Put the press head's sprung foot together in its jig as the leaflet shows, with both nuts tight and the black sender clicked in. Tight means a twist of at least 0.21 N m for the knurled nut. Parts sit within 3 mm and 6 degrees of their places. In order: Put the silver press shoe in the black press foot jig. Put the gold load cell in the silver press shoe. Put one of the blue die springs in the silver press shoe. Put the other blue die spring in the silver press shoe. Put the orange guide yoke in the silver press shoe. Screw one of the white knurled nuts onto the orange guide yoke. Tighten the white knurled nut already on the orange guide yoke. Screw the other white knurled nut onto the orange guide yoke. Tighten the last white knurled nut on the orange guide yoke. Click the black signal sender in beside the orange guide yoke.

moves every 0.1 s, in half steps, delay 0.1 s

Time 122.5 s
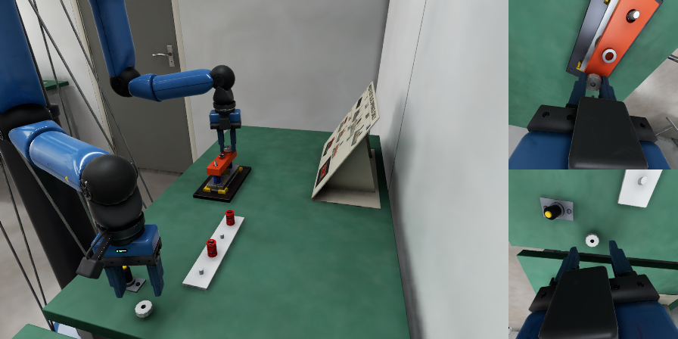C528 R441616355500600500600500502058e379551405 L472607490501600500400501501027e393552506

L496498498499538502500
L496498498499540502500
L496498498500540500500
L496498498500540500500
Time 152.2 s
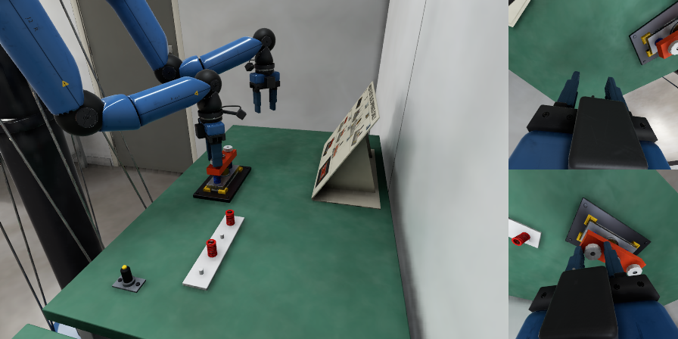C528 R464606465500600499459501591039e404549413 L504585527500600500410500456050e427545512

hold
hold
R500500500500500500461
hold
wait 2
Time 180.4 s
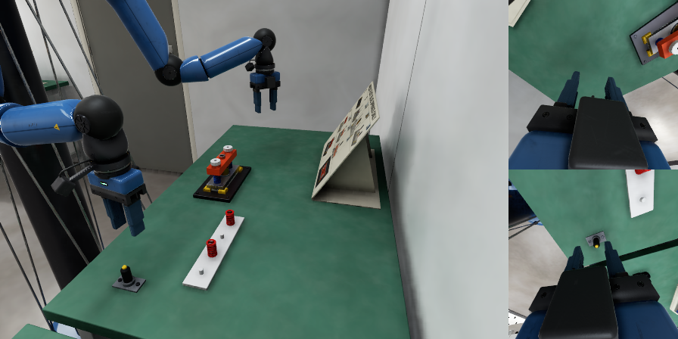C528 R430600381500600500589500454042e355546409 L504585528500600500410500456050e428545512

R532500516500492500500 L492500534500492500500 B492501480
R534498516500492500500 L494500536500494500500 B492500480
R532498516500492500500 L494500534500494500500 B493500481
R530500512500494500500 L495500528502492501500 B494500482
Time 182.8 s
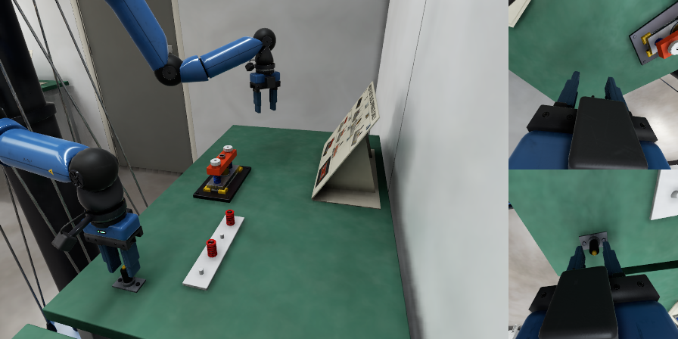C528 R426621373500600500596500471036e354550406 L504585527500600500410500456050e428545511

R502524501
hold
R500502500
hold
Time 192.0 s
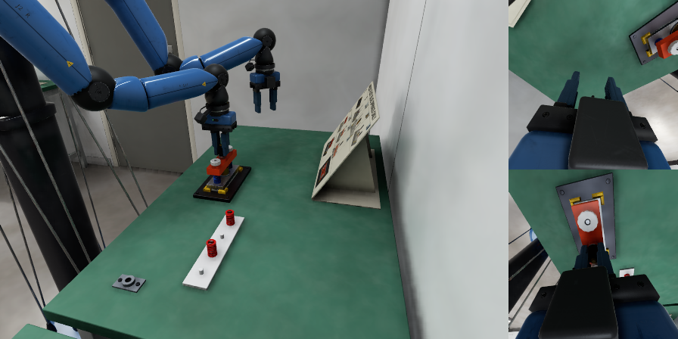C528 R468604477500600500596500471018e407539427 L504585527500600500410500456050e428545511

R500514500
hold
R498516499
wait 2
R498514499
R498510499
R497506501
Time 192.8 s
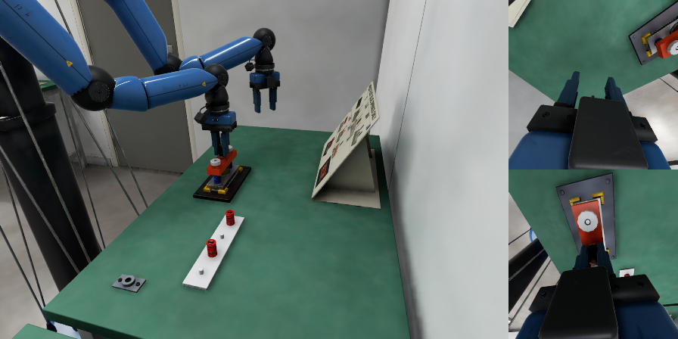C528 R468604477500600500596500471018e407539427 L504585527500600500410500456050e428545511

R497502501
R497498501
R499496502
R499494502
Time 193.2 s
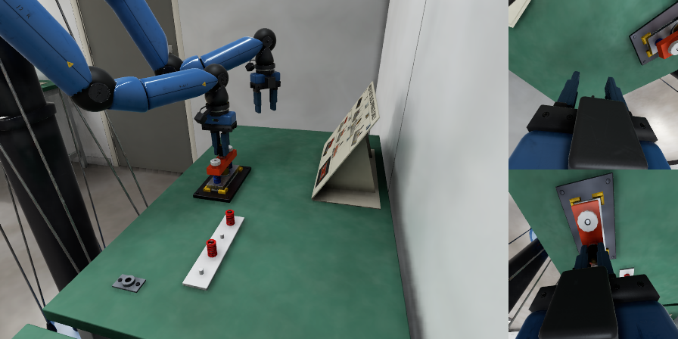C528 R468604477500600500596500471018e406540427 L504586527500600500410500456050e428545511

R499492502
hold
R501492503
hold
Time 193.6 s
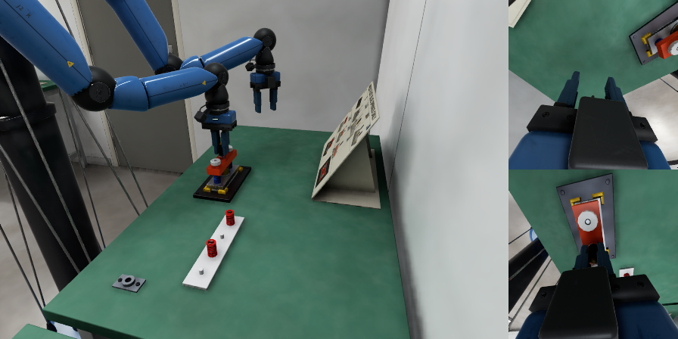C528 R468603478500600499596500471018e406540427 L504585527500600500410500456050e428545511

hold
R498494499
R498488499
R498488499
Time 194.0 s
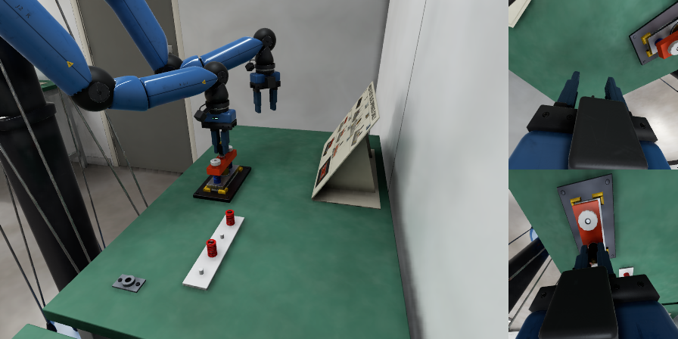C528 R468602478500600500596500471018e406540427 L504585527500600500410500456050e428545511

R498490499
R499490497
R499490497
hold
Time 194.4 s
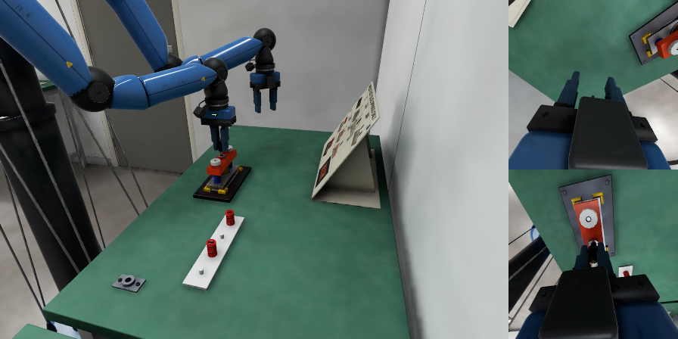C528 R468600477500600500596500471018e406540427 L504585527500600500410500456050e428545511

hold
hold
R500502500
R500506500
R500508500
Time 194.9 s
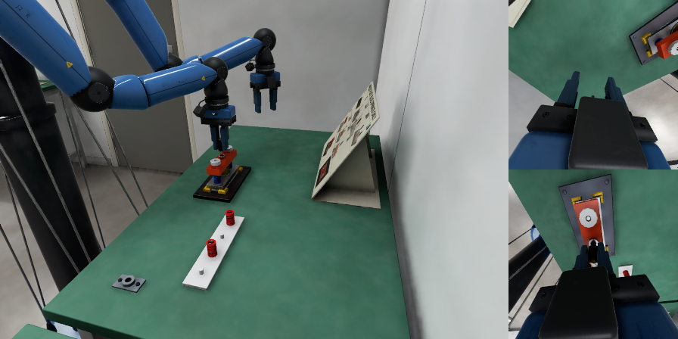C528 R468600477500600500596500471018e406540426 L504585527500600500410500456050e428545511

R500508500
R500506500
R500506500
R500508500
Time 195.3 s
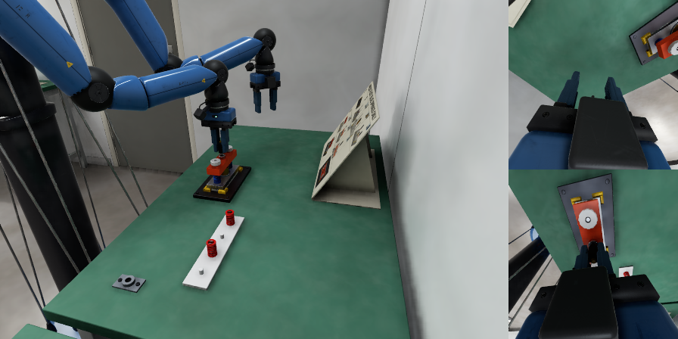C528 R468602477500600500596500471018e406540427 L504585527500600500410500456050e428545511

R500508500
R502508501
R501510503
R501508503
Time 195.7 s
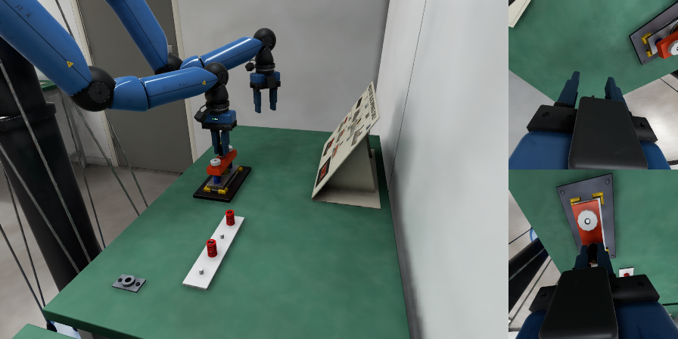C528 R468603477500600500596500471018e407540427 L504585527500600500410500456050e428545511

R499508502
R499512502
R499516502
R498518499
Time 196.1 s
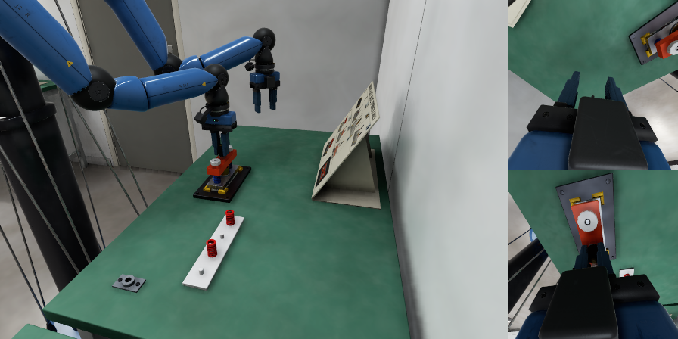C528 R468604478500600500596500471018e407539427 L504585527500600500410500456050e428545510

R498522499
hold
R497524501
hold
hold
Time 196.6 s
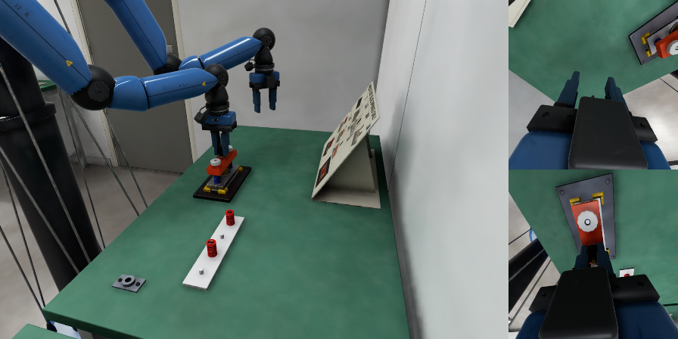C528 R468604478500600500596500471018e407539427 L504585527500600500410500456050e428545511

hold
R499520502
R500514500
R500510500
R500504500
R500500500
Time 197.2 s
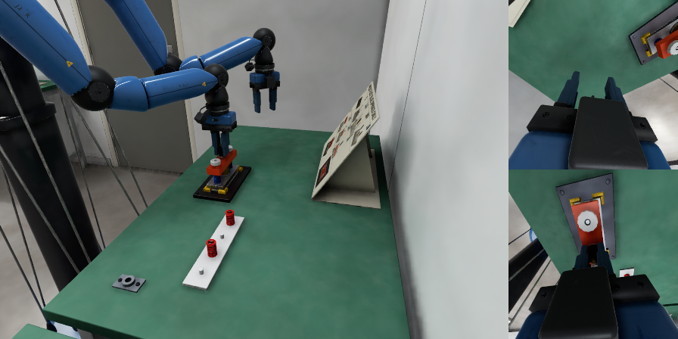C528 R468604478500600500596500471018e407539427 L504585527500600500410500456050e428545511

R500498500
R499496502
R499494502
R500492500
R500490500
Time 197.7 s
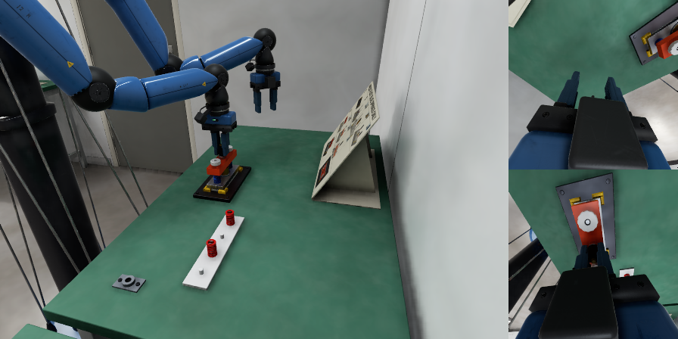C528 R468604478500600500596500471018e406540427 L504585527500600500410500456050e428545511

hold
hold
hold
hold
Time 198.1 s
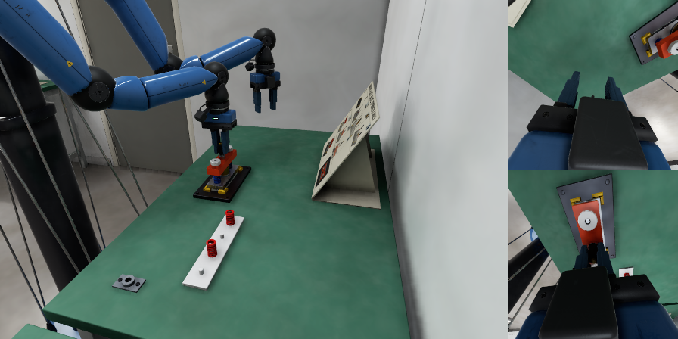C528 R468603478500600500596500471018e406540427 L504585527500600500410500456050e428545511

hold
hold
R498494499
R498490499
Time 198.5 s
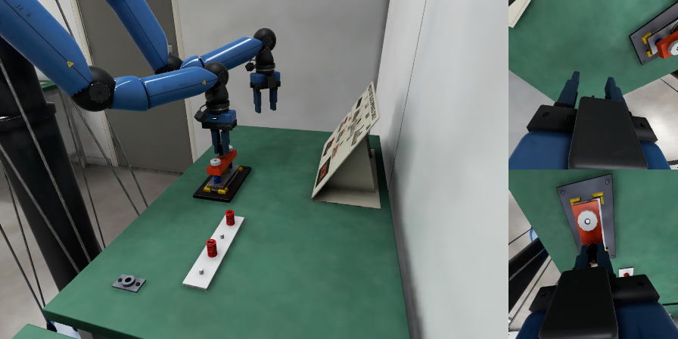C528 R468603478500600500596500471018e406540427 L504585527500600500410500456050e428545511

R498488499
R500486500
R500488500
R498492499
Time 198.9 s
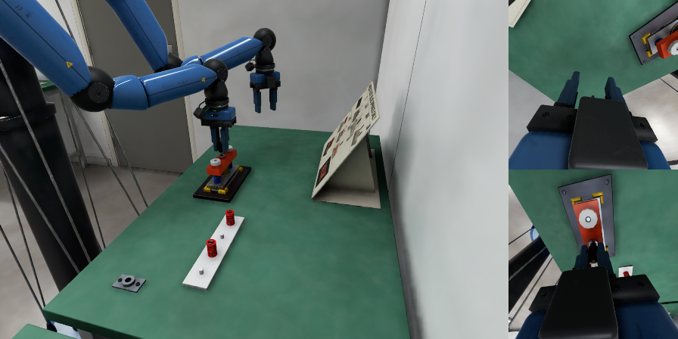C528 R468600477500600500596500471018e406540427 L504585527500600500410500456050e428545511

hold
R499498502
hold
hold
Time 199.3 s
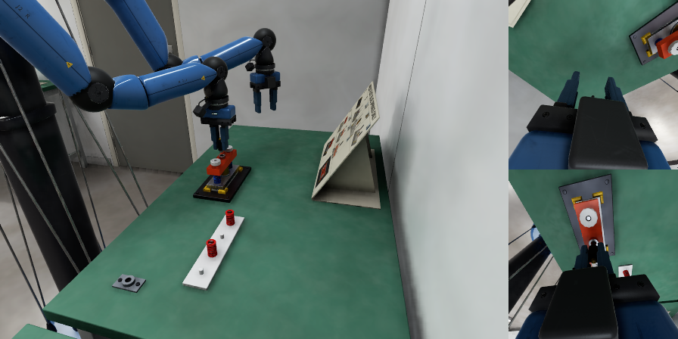C528 R468599477500600500596500471018e406540427 L504585527500600500410500456050e428545511

R498506499
R498510499
R500512500
R500512500
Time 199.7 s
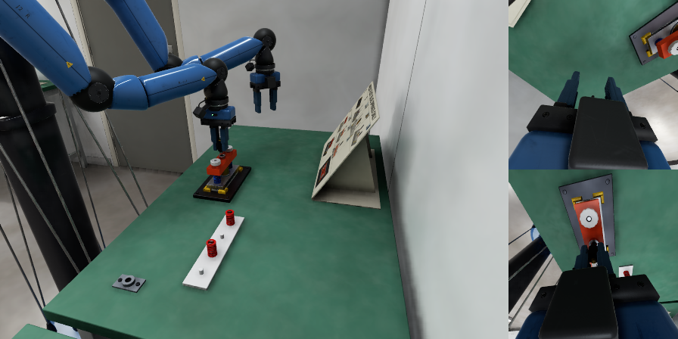C528 R468600478500600500596500471018e406540427 L504585527500600500410500456050e428545511

R500510500
R502506501
R502506501
R500506500
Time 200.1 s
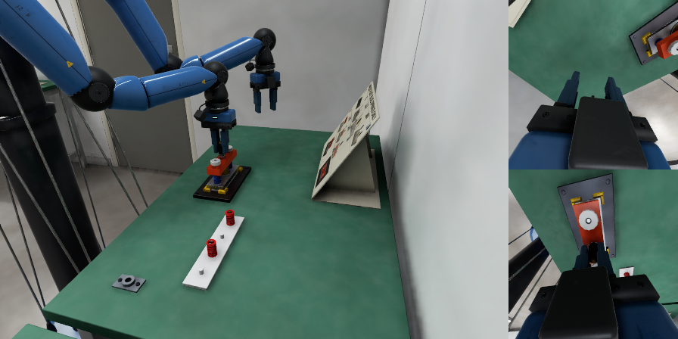C528 R468602478500600500596500471018e406540427 L504585527500600500410500456050e428545511

R500504500
hold
hold
hold
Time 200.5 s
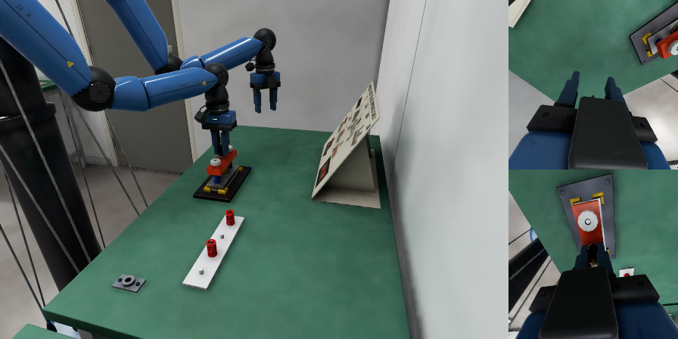C528 R468604478500600500596500471018e406540427 L504585527500600500410500456050e428545511

R500500500
R500502500
R500502500
hold
R500500500
hold
hold
R500502500
R500504500
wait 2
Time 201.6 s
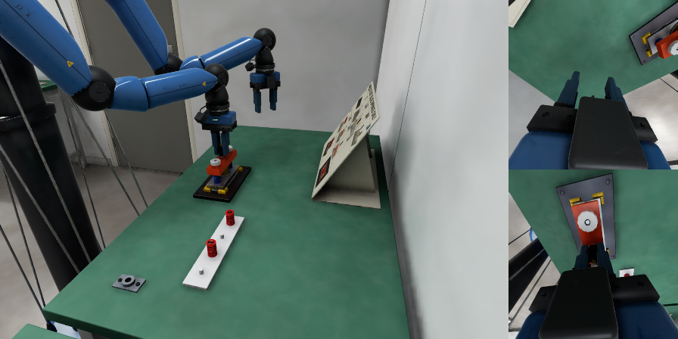C528 R468604478500600500596500471018e407539427 L504585527500600500410500456050e428545511

R500504500
R500504500
R500506500
R500508500
hold
hold
R500510500
hold
R500512500
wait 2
R500516500
R500520500
R500524500
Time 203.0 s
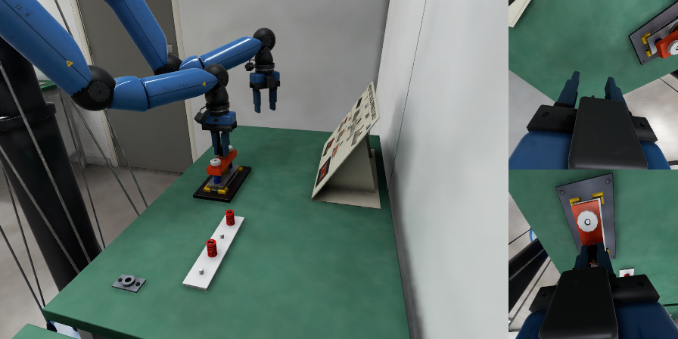C528 R468604477500600500596500471018e407539427 L504585527500600500410500456050e428545511

R501528498
hold
hold
hold
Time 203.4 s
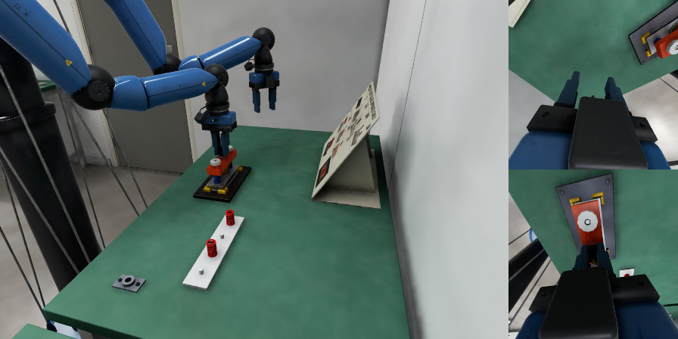C528 R468604477500600500596500471018e407539427 L503585527501600500410500456050e428545511

R500524500
R500520500
R500516500
R500512500
R500510500
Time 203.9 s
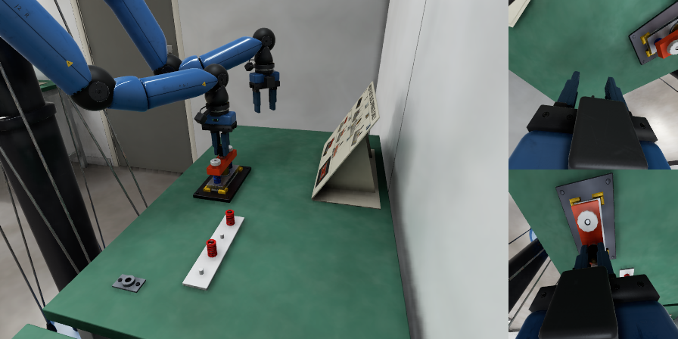C528 R468604477500600500596500471018e407539427 L504585527500600500410500456050e428545511

R500508500
R500506500
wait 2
R500504500
R500502500
hold
R499500497
hold
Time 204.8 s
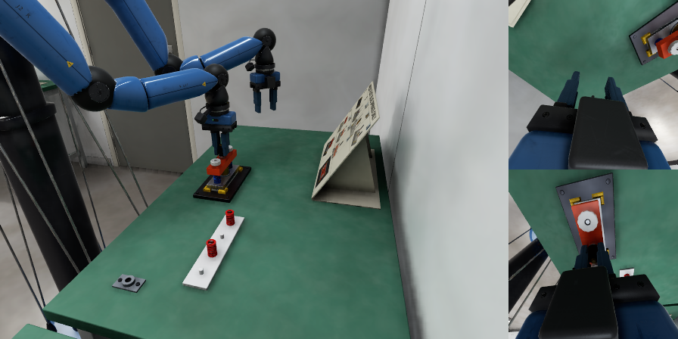C528 R468604478500600500596500471018e407540427 L504585527500600500410500456050e428545511

hold
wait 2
R498498499
hold
hold
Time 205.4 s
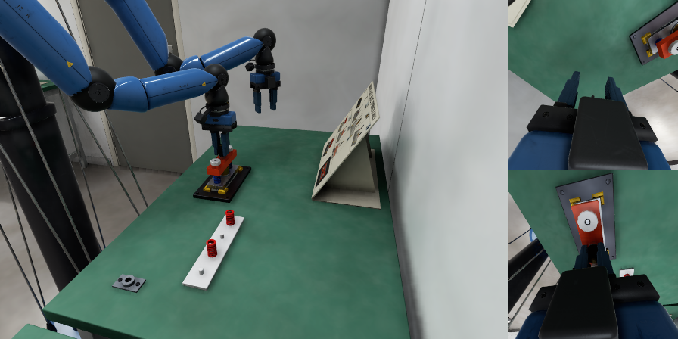C528 R468604477500600500596500471018e406540427 L504585527500600500410500456050e428545511

R499498497
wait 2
R498496499500500500509
hold
R499496502
hold
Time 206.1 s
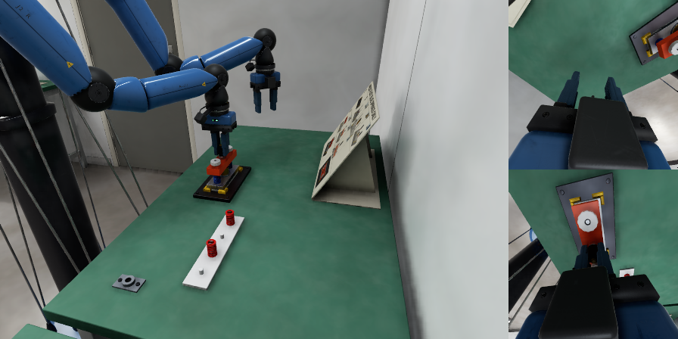C528 R468604477500600500596500471018e406540426 L504585527500600500410500456050e428545511

hold
R500494500500500500509
R500492500
R500492500500500500509
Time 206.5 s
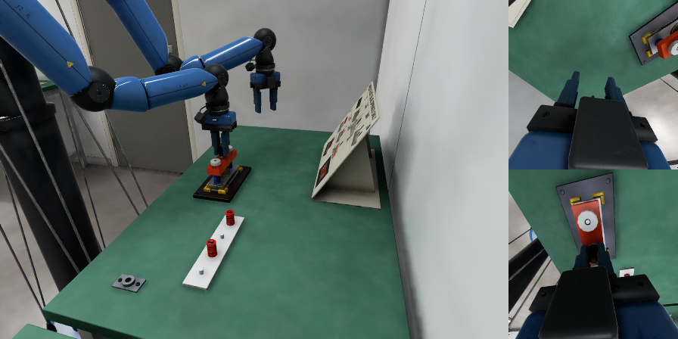C528 R468604477500600500596500471019e406540427 L504585527500600500410500456050e428545511

R499492502
R499492502
hold
R499494502
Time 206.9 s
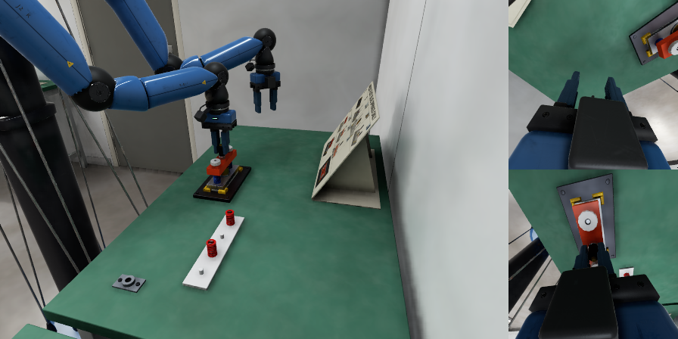C528 R468603478500600500596500471019e406540427 L504585527500600500410500456050e428545511

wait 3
R498498499500500500540 L500500500500500500540
R498498499500500500540 L500500500500500500540
R498500499500500500540 L500498500500500500540
R499500502500500500540 L498498499500500500540
